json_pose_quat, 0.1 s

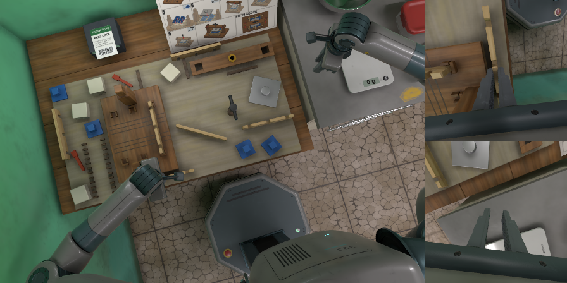R 594 -291 165, 0 -1 -100, 84 -54 0, 24. L 394 331 57, 0 0 -100, -100 5 0, 9. Base. Camera 358 155 1199, 9 -3 -100, -30 -95 0
{"right": {"position": [0.594, -0.291, 0.165], "rotation": [0.003, 0.876, 0.482, -0.002], "gripper": 0.024}, "left": {"position": [0.394, 0.331, 0.057], "rotation": [0.001, 0.689, -0.724, 0.001], "gripper": 0.009}, "base": [0.000, 0.000, 0.000]}

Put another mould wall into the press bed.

{"left": {"position": [0.393, 0.330, 0.069], "gripper": 0.000}}
